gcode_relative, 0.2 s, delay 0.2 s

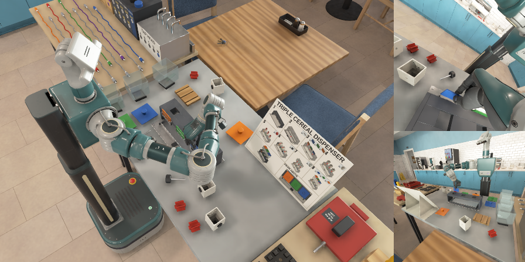R 364 -254 160, -3 -9 -100, -100 10 2, 0, tips 15 36 125, 17 51 125, 6 44 69, -10 41 61, -22 40 56. Base. Camera -67 -862 1320, 34 47 -82, 81 -59 0

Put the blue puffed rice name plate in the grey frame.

G91 G1 X2.9 Y-0.5 Z-1.8 A0.0 B0.0 C0.0 S0.2
